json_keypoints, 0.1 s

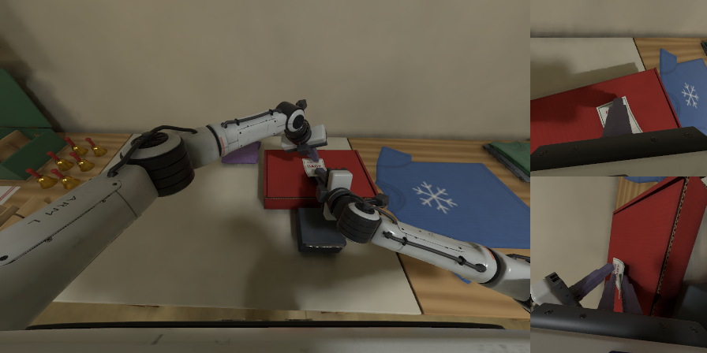R 527 -181 109, 89 -1 -47, -47 1 -89, 13. L 616 -186 97, 29 -49 -82, -22 -87 44, 0. Base. Head 0 50. Camera 146 0 549, 64 0 -76, 0 -100 0
{"right": {"points": [421.3, -180.1, 164.9, 535.2, -181.0, 123.7, 519.8, -180.8, 94.4]}, "left": {"points": [581.2, -126.8, 196.0, 614.0, -194.4, 101.9, 618.5, -177.0, 93.1]}, "base": [0.0, 0.0, 0.000], "head": [-0.001, 0.871]}

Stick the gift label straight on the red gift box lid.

{"right": {"points": [414.4, -180.2, 165.2, 528.2, -181.0, 123.7, 512.8, -180.7, 94.5]}, "left": {"points": [581.4, -126.5, 192.7, 614.0, -193.5, 98.2, 618.4, -176.1, 89.4]}, "base": [-0.2, 0.0, 0.000], "head": [-0.002, 0.870]}
